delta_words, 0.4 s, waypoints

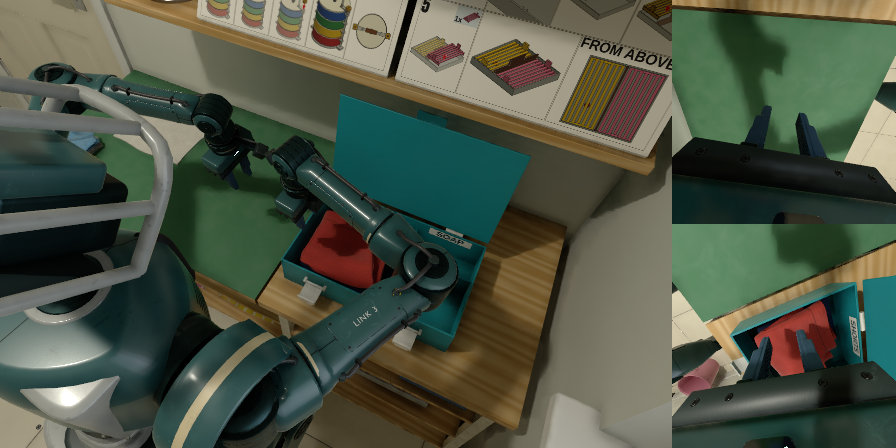R -57 768 564, 6 99 13, 57 -14 81, 35. L -214 767 674, 6 99 12, -56 14 -81, 35. Base. Camera 1679, 1 82 58, 100 -1 0

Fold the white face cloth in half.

R right 0 L right 0 tipaway 0 B495533507
